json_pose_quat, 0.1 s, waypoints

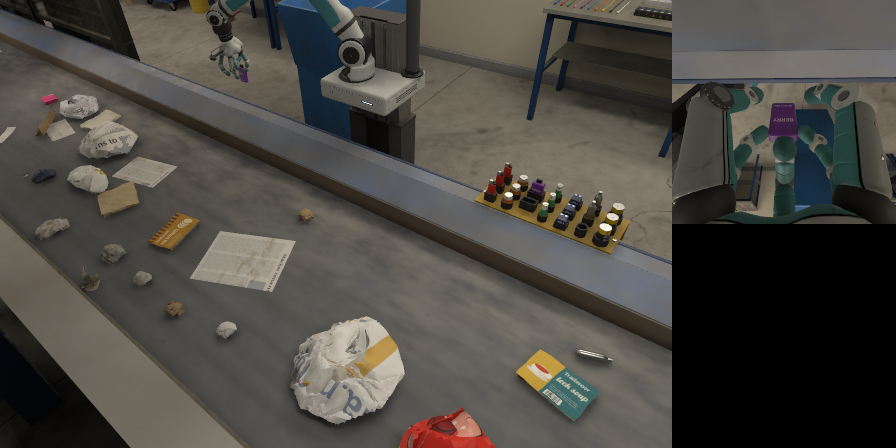R 242 -517 308, -19 0 -98, -80 -58 16, 49, tips 0 -51 147, 48 -15 146, 16 21 147, 13 -17 93, -27 -9 148. Base. Camera 1488 1189 1189, -53 -52 -66, -64 76 -8
{"arm": {"position": [0.242, -0.517, 0.308], "rotation": [0.044, 0.885, -0.456, -0.087], "gripper": 0.049, "thumb": [0.000, -0.051, 0.147], "index": [0.048, -0.015, 0.146], "middle": [0.016, 0.021, 0.147], "ring": [0.013, -0.017, 0.093], "little": [-0.027, -0.009, 0.148]}, "base": [0.000, 0.000, 0.000]}

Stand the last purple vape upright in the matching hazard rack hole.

{"arm": {"rotation": [0.043, 0.886, -0.453, -0.087], "gripper": 0.048, "index": [0.048, -0.016, 0.146], "middle": [0.014, 0.020, 0.147], "ring": [0.013, -0.017, 0.094], "little": [-0.026, -0.009, 0.147]}, "base": [0.000, 0.048, -0.001]}
